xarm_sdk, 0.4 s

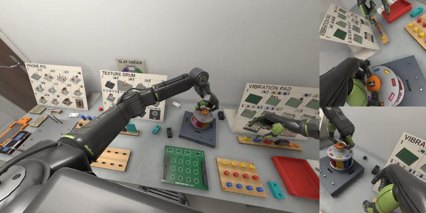R 437 -344 173, -10 36 -93, 96 28 0, 28, tips 15 17 124, 15 77 125, 6 43 74, -10 40 66, -21 39 59. L 516 -130 152, -5 9 -99, -25 96 10, 21, tips 16 -21 107, 17 -71 108, 6 -45 64, -10 -42 57, -22 -41 52. Base. Camera 99 16 610, 64 17 -75, 25 -97 0
right.set_servo_cartesian([436.9, -344.2, 173.4, -180.0, -22.1, 106.2])
right.set_gripper_position(247)
right.move_thumb(15.3, 17.0, 124.1)
right.move_index(14.8, 76.6, 125.5)
right.move_middle(6.0, 43.3, 74.0)
right.move_ring(-10.0, 40.0, 65.9)
right.move_little(-20.9, 38.7, 59.4)
left.set_servo_cartesian([515.6, -129.8, 152.1, 174.2, -1.3, -165.3])
left.set_gripper_position(190)
left.move_thumb(15.9, -21.3, 106.9)
left.move_index(17.1, -71.0, 107.7)
left.move_middle(6.3, -44.7, 64.2)
left.move_ring(-10.2, -42.3, 57.4)
left.move_little(-21.5, -41.1, 51.8)
base.move(0.0, 0.0, 0.0)

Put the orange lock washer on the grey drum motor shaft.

right.move_thumb(15.2, 17.1, 124.1)
right.move_index(15.0, 76.3, 124.7)
right.move_middle(5.9, 43.4, 73.8)
right.move_ring(-10.1, 40.0, 66.1)
right.move_little(-20.7, 38.8, 59.4)
left.set_servo_cartesian([516.1, -129.7, 149.8, 174.2, -1.3, -165.3])
left.set_gripper_position(61)
left.move_thumb(15.7, -24.3, 105.6)
left.move_index(17.3, -67.0, 106.3)
left.move_middle(6.3, -44.8, 64.2)
left.move_ring(-10.5, -41.8, 57.3)
left.move_little(-21.1, -41.1, 51.6)
